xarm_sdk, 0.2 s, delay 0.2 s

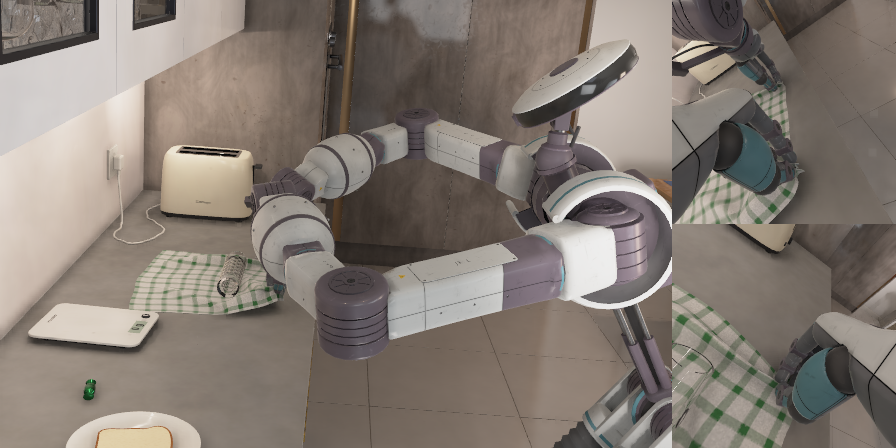R 682 -393 18, 0 0 -100, -2 -100 0, 0, tips 23 54 148, 30 72 152, 6 77 152. L 671 -131 63, 1 -3 -100, -11 99 -3, 0, tips 23 -50 152, 32 -66 155, 6 -61 152. Camera 523 1632 726, 2 -96 -28, -100 -4 7
right.set_servo_cartesian([682.4, -392.9, 17.7, -179.8, 0.1, -0.9])
right.set_gripper_position(2)
right.move_thumb(23.2, 53.9, 147.8)
right.move_index(30.1, 72.3, 151.6)
right.move_middle(5.8, 77.0, 151.7)
left.set_servo_cartesian([670.6, -131.1, 62.9, -178.3, 0.2, -173.6])
left.set_gripper_position(0)
left.move_thumb(22.5, -49.5, 152.4)
left.move_index(32.3, -65.7, 154.8)
left.move_middle(5.9, -61.0, 152.3)

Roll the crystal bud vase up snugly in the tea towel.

right.set_servo_cartesian([682.9, -388.4, 15.5, -179.6, 0.3, -0.9])
right.set_gripper_position(0)
right.move_thumb(23.5, 59.2, 146.2)
right.move_index(29.1, 65.1, 150.3)
right.move_middle(5.8, 72.4, 151.8)
left.set_servo_cartesian([671.0, -131.3, 62.5, -178.3, 0.2, -173.6])
left.move_thumb(24.5, -72.9, 143.1)
left.move_index(28.9, -48.1, 146.5)
left.move_middle(6.6, -57.0, 150.3)
